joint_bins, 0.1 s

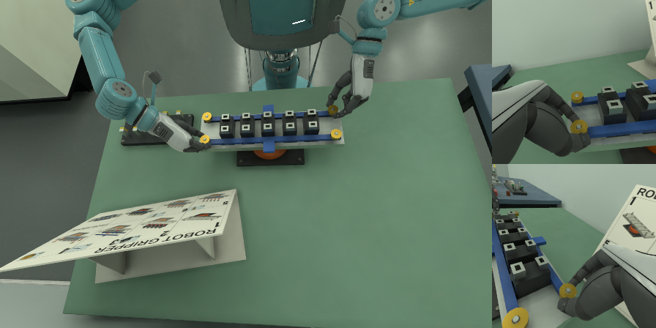R joints 88 56 -85 83 121 -52 -12, 559 -223 113, -28 41 -87, 82 57 1, 11, tips 15 29 125, 15 65 126, 7 45 63. L joints 88 53 -92 135 31 -71 120, 482 122 113, 16 -48 -87, -95 -32 0, 11, tips 16 -29 124, 15 -65 125, 6 -45 62. Torso joints 246. Base. Camera 850 -27 678, -36 -13 -92, -2 99 -13

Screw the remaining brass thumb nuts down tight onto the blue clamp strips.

134 136 117 146 103 147 169 0 128 128 128 128 128 128 128 128 128 132 134 125 119 145 155 97 0 129 127 127 128 129 128 128 128 128 129 128 128 128
